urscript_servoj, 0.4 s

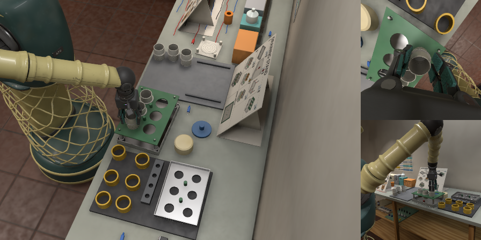R joints 136 25 41 109 -54 -59 115, 690 -91 156, 0 0 -100, -86 -50 0, 50. Torso joints 604. Camera 1346 -692 1354, -33 48 -82, 83 56 -1
servoj([2.3658, 0.4428, 0.7240, 1.9038, -0.9379, -1.0277, 2.0072])
rq_move(142)
set_torso([0.604])

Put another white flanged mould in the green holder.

servoj([2.3351, 0.4335, 0.7075, 1.9189, -0.9718, -0.9844, 2.0320])
rq_move(164)
